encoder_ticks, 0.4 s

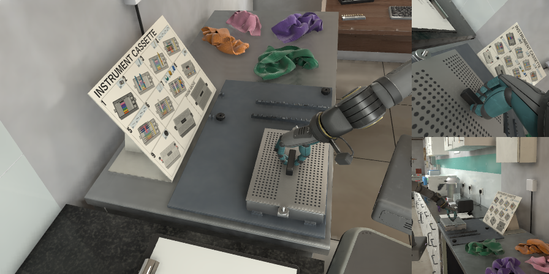R joints 10 -5 59 122 -41 37 63, 371 261 69, 8 -9 -99, 97 23 6, 11, tips 13 27 104, 18 51 105, 4 52 105. Torso joints 481. Base. Camera 189 779 642, 48 -57 -67, -82 -56 -11
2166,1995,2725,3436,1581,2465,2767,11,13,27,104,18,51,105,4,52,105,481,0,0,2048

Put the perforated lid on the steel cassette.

2167,2000,2729,3438,1569,2464,2778,0,13,43,98,17,42,102,4,44,102,481,0,0,2048
